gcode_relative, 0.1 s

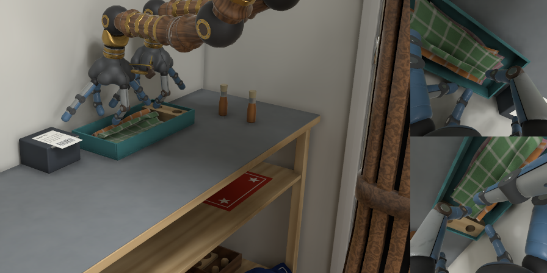R 825 -64 88, 12 -1 -99, 99 -4 12, 50, tips 0 -35 179, 146 0 158, 0 35 179, -144 0 159. L 796 127 91, 12 4 -99, -99 8 -12, 51, tips 0 35 179, 145 0 159, 0 -35 179, -145 0 159. Base. Camera -531 1216 700, 61 -70 -37, -75 -67 3

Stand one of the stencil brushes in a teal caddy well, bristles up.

T1 G91 G1 X-8.5 Y-0.3 Z11.0 A0.0 B0.0 C0.0 S50.7
T2 G91 G1 X-7.2 Y1.0 Z10.9 A0.0 B0.0 C0.0 S50.3
